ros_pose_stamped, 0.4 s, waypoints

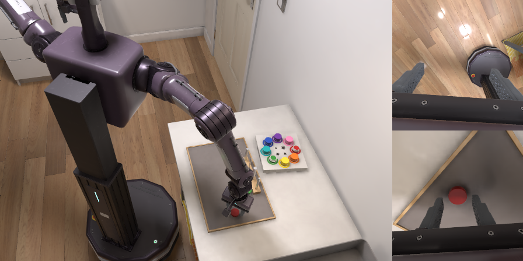R -31 -564 44, 9 -1 -100, 11 99 0, 47. L 436 421 342, 0 0 -100, 0 -100 0, 110. Base. Camera -688 -643 1302, 59 23 -77, 38 -92 2
right_pose: {position: {x: -0.0309, y: -0.5636, z: 0.0444}, orientation: {x: 0.053, y: 0.998, z: -0.002, w: 0.043}}
right_gripper: {position: 0.0474}
left_pose: {position: {x: 0.4363, y: 0.4214, z: 0.3425}, orientation: {x: 1.000, y: 0.000, z: -0.001, w: 0.000}}
left_gripper: {position: 0.1100}
base: {forward: 0.0000, left: 0.0000, turn_left: 0.000}

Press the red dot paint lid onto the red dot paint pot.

right_pose: {position: {x: -0.0310, y: -0.5635, z: 0.0226}, orientation: {x: 0.053, y: 0.998, z: -0.002, w: 0.043}}
right_gripper: {position: 0.0234}
left_pose: {position: {x: 0.4364, y: 0.4215, z: 0.3424}, orientation: {x: 1.000, y: 0.000, z: 0.000, w: 0.000}}
base: {forward: 0.0000, left: 0.0001, turn_left: 0.000}
